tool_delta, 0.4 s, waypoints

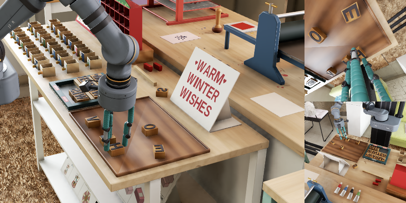R -99 726 1226, -9 98 18, 45 20 -87, 47. Base. Camera 766, 1 44 90, 100 -1 0

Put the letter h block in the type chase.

R500493480500499497495
